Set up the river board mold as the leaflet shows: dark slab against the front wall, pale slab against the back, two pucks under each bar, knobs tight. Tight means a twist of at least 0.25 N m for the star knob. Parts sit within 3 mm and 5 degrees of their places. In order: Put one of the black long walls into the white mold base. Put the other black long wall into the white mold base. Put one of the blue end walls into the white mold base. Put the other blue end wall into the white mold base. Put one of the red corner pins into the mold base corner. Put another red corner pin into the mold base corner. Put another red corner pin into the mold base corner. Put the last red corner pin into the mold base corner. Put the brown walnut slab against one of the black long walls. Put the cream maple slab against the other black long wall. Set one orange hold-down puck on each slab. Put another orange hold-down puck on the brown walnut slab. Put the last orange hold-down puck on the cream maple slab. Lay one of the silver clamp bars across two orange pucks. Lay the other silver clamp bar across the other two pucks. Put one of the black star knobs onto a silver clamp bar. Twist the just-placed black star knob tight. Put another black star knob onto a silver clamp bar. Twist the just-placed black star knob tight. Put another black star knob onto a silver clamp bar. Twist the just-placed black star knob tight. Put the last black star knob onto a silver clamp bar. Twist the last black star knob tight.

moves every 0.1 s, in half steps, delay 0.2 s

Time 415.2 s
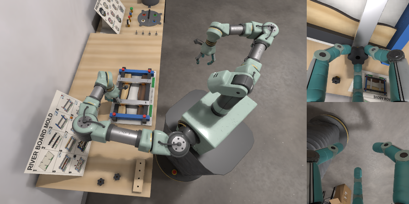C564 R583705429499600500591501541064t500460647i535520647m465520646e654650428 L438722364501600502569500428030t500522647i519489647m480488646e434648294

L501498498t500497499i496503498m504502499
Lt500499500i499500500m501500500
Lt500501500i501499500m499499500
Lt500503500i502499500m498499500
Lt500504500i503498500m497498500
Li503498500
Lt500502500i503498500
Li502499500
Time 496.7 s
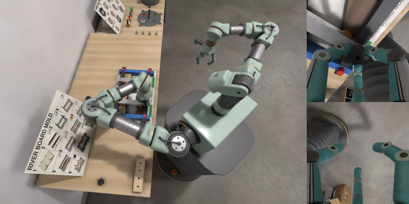C564 R583705429499600500591501541064t500460647i535520647m465520646e654650428 L486722361499600500559501581028t500522646i519489646m481489646e438647312

L499500497501616498500
L499498497501616498500
L499500497500616500500
L499500497500616500500
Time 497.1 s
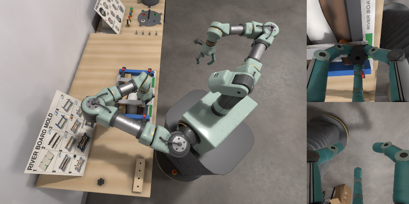C564 R583705430499600500591501541064t500460647i535520647m465520646e654650428 L486722361499600500594501535028t500522646i519489646m481489646e439643312

L499500497500616500500
L499498497500616500500
L499500497500616500500
L499500497500616500500
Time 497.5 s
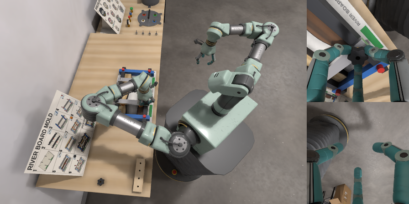C564 R583705429499600500591501541064t500460647i535520647m465520646e654650428 L486722360500600500593500462028t500522646i519489646m481489646e440640312

L499500497500616500500
L499498497500616500500
L499498497500600500500
L499498497500566500500
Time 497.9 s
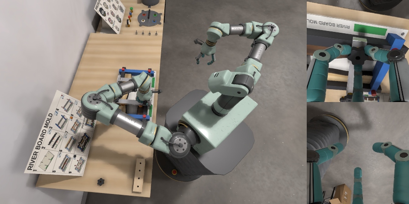C564 R583705429499600500591501541064t500460647i535520647m465520646e654650428 L486722360500600500550500413028t500522646i519489646m481489646e442636313

hold
hold
hold
hold
